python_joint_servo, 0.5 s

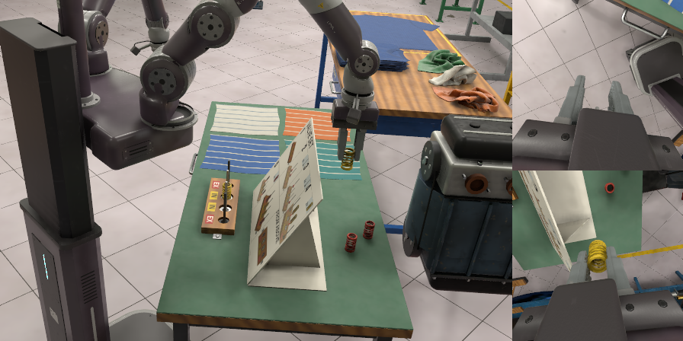R joints 50 39 -12 110 0 42 -94, 329 -505 1146, 1 -1 -100, 70 -71 1, 26. L joints 29 49 12 94 12 24 -76, 446 384 999, 7 -6 -100, -58 -82 0, 36. Torso joints 874. Base. Camera -600 -1136 1732, 61 61 -51, 73 -68 6
right.servo_j([0.868, 0.680, -0.206, 1.927, 0.000, 0.728, -1.647])
right.gripper.move(0.026)
left.servo_j([0.514, 0.848, 0.208, 1.637, 0.211, 0.420, -1.319])
left.gripper.move(0.036)
torso.move(0.874)
base.move(0.000, 0.000, 0.000)

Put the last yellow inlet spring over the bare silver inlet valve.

right.servo_j([0.716, 0.422, -0.143, 2.246, 0.005, 0.615, -1.499])
right.gripper.move(0.021)
